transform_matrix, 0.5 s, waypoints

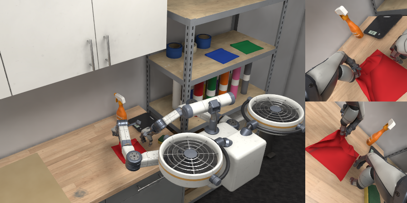R 389 191 970, 0 0 -100, 99 12 0, 36, tips 15 21 124, 24 73 125, 6 72 125, -10 40 66, -22 39 59. L 478 319 1000, 0 0 -100, -97 26 0, 0, tips 15 -38 124, 24 -49 125, 7 -49 124, -10 -43 56, -22 -42 51. Camera -921 1076 2326, 68 -48 -55, -58 -81 0
right matrix: -0.118 0.993 0.000 0.389 0.993 0.118 -0.001 0.191 -0.001 0.000 -1.000 0.970; gripper: 0.036; thumb: 0.015 0.021 0.124; index: 0.024 0.073 0.125; middle: 0.006 0.072 0.125; ring: -0.010 0.040 0.066; little: -0.022 0.039 0.059
left matrix: -0.257 -0.966 -0.001 0.478 -0.966 0.257 -0.004 0.319 0.004 0.000 -1.000 1.000; gripper: 0.000; thumb: 0.015 -0.038 0.124; index: 0.024 -0.049 0.125; middle: 0.007 -0.049 0.124; ring: -0.010 -0.043 0.056; little: -0.022 -0.042 0.051

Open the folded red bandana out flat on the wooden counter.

right matrix: -0.094 0.996 0.001 0.393 0.996 0.094 0.001 0.222 0.001 0.001 -1.000 0.929; middle: 0.006 0.073 0.125; little: -0.021 0.039 0.059
left matrix: -0.257 -0.966 0.000 0.478 -0.966 0.257 -0.004 0.319 0.004 -0.001 -1.000 1.000; thumb: 0.017 -0.059 0.116; index: 0.021 -0.040 0.121; middle: 0.005 -0.041 0.120; ring: -0.011 -0.044 0.055
